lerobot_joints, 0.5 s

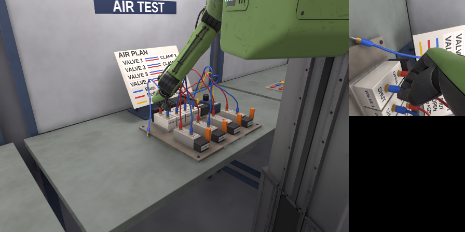R joints -53 65 96 -66 78, 124 -625 967, -51 -43 -75, 69 -72 -5, 0, tips 19 39 124, 19 55 124, 6 33 91, -11 40 109. Torso joints 922. Base. Camera 300 370 1361, -19 -90 -39, -98 20 0
{"j1.pos": -53.4, "j2.pos": 65.0, "j3.pos": 96.3, "j4.pos": -65.6, "j5.pos": 77.6, "grip.pos": 0, "thumb_x.pos": 19.4, "thumb_y.pos": 38.7, "thumb_z.pos": 124.4, "index_x.pos": 19.4, "index_y.pos": 55.0, "index_z.pos": 123.9, "middle_x.pos": 5.5, "middle_y.pos": 33.1, "middle_z.pos": 90.8, "ring_x.pos": -10.8, "ring_y.pos": 40.4, "ring_z.pos": 109.1, "t1.pos": 922.2, "forward.pos": 0.0, "left.pos": 0.0, "turn_left.pos": 0.0}

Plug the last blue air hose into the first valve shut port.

{"j1.pos": -53.7, "j2.pos": 65.2, "j3.pos": 96.1, "j4.pos": -65.0, "j5.pos": 78.0, "grip.pos": 0, "thumb_x.pos": 28.4, "thumb_y.pos": 55.6, "thumb_z.pos": 117.4, "index_x.pos": 20.3, "index_y.pos": 41.5, "index_z.pos": 118.4, "middle_x.pos": 5.6, "middle_y.pos": 33.2, "middle_z.pos": 91.3, "ring_x.pos": -10.7, "ring_y.pos": 40.4, "ring_z.pos": 109.1, "t1.pos": 918.8, "forward.pos": 0.0, "left.pos": 0.0, "turn_left.pos": 0.0}
